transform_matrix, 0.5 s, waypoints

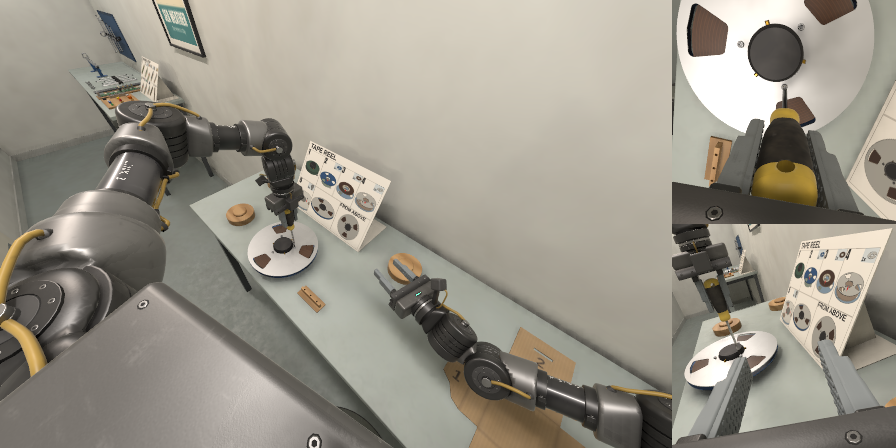R 497 97 211, 50 86 -9, 87 -50 0, 55. L 528 454 191, 0 0 -100, 98 -22 0, 33. Base. Head 30 46. Camera 120 41 754, 60 35 -72, 50 -87 0
right matrix: 0.044 0.865 0.500 0.497 0.075 -0.502 0.862 0.097 0.996 0.000 -0.087 0.211; gripper: 0.055
left matrix: 0.216 0.976 0.004 0.528 0.976 -0.216 -0.003 0.454 -0.003 0.004 -1.000 0.191; gripper: 0.033
base: 0.000 0.000 0.000
head: 0.522 0.804

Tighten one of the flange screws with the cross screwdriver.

right matrix: 0.059 0.866 0.497 0.497 0.073 -0.500 0.863 0.097 0.996 -0.014 -0.093 0.211
left matrix: -0.751 0.661 0.004 0.530 0.661 0.751 -0.004 0.455 -0.005 0.000 -1.000 0.191; gripper: 0.000
base: 0.000 0.000 0.001
